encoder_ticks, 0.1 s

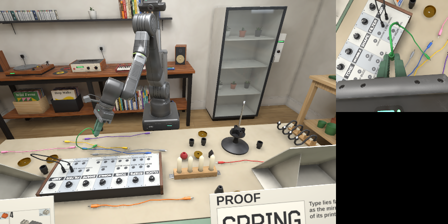R joints 21 29 101 -37 32 66, 479 -302 198, 26 -44 -86, -85 -53 1, 10. Torso joints 455. Base. Camera 1155 0 668, -87 4 -49, 6 100 -2
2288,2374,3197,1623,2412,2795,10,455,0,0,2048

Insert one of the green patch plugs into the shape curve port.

2296,2455,3201,1354,2324,3048,0,455,0,0,2048
